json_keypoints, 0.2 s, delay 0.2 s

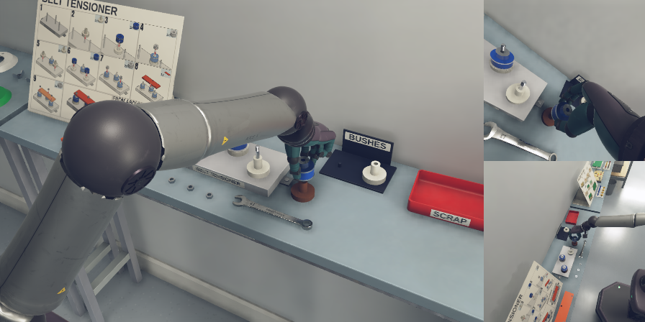R 623 -173 953, 0 0 -100, 100 1 0, 31, tips 15 23 124, 24 69 125, 6 70 125, -10 42 56, -22 42 51. Base. Camera -100 -523 1641, 64 43 -64, 52 -85 -6
{"arm": {"points": [623.3, -172.9, 1073.3, 597.4, -173.0, 953.3, 648.9, -172.3, 953.3], "thumb": [15.5, 22.8, 124.3], "index": [24.4, 68.6, 125.4], "middle": [6.3, 69.9, 125.1], "ring": [-9.7, 42.3, 55.9], "little": [-21.9, 41.8, 50.7]}, "base": [0.0, 0.0, 0.000]}

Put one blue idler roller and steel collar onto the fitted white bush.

{"arm": {"points": [623.1, -152.5, 1116.9, 604.7, -152.7, 996.9, 641.3, -152.2, 996.9], "thumb": [17.8, 53.8, 114.2], "index": [22.0, 54.1, 121.3], "middle": [5.6, 54.7, 119.4], "ring": [-9.8, 42.4, 55.6], "little": [-21.5, 41.4, 51.1]}, "base": [0.0, -0.1, 0.000]}
